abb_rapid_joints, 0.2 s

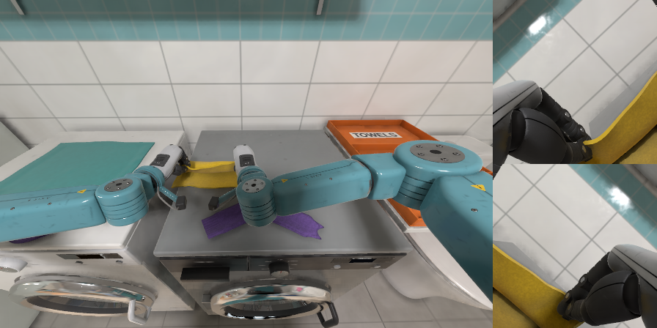R joints 101 16 -102 113 7 -90 101, 594 17 63, 62 7 -78, 78 8 62, 0, tips 13 46 124, 21 44 124, 2 50 127. L joints 92 57 -93 130 -1 -68 91, 596 188 62, 62 -6 -78, -78 7 -62, 0, tips 15 -39 125, 22 -48 125, 3 -46 125. Torso joints 181. Base. Head 0 40. Camera 210 0 392, 76 0 -65, 0 -100 0
T_ROB_R: MoveAbsJ [100.9,15.5,-101.7,112.8,6.6,-89.7,100.7], vmax, fine, tool0;
T_ROB_R: g_MoveTo 0.0;
T_ROB_R: Set_thumb [12.6,46.1,124.2];
T_ROB_R: Set_index [21.0,44.2,123.5];
T_ROB_R: Set_middle [2.5,50.4,126.9];
T_ROB_L: MoveAbsJ [91.5,57.2,-92.8,130.0,-0.8,-67.9,90.5], vmax, fine, tool0;
T_ROB_L: g_MoveTo 0.0;
T_ROB_L: Set_thumb [14.8,-38.7,124.6];
T_ROB_L: Set_index [21.6,-47.9,124.9];
T_ROB_L: Set_middle [2.6,-46.0,125.0];
Set_torso [181.1];
Set_base [0.0,0.0,0.0];
Set_head [0.0,40.2];

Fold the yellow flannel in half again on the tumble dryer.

T_ROB_R: MoveAbsJ [100.4,15.4,-102.2,112.9,5.6,-90.0,101.1], vmax, fine, tool0;
T_ROB_R: g_MoveTo 0.1;
T_ROB_R: Set_thumb [19.0,79.3,106.8];
T_ROB_R: Set_index [17.9,25.3,113.3];
T_ROB_R: Set_middle [5.6,34.8,118.2];
T_ROB_L: MoveAbsJ [90.9,57.2,-92.9,130.1,-2.0,-68.0,90.9], vmax, fine, tool0;
T_ROB_L: Set_thumb [19.2,-73.6,106.8];
T_ROB_L: Set_index [17.8,-25.9,113.5];
T_ROB_L: Set_middle [5.8,-35.4,118.6];
Set_base [0.0,-0.1,0.0];
Set_head [0.1,40.1];
